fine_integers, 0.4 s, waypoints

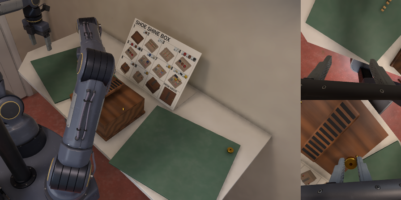R 415 112 1088, 0 -1 -100, -75 66 0, 25. L 355 407 1119, 0 0 -100, 26 -96 0, 80. Base. Camera -108 -627 1825, 55 44 -71, 66 -75 5
41511,11231,108812,12933,-28604,86,2480,35547,40738,111892,-31135,-4161,26,8042,0,0,0

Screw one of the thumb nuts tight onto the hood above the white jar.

41862,14232,106917,16131,-26974,-69,0,35577,40698,111913,-31132,-4159,31,8042,35,0,0
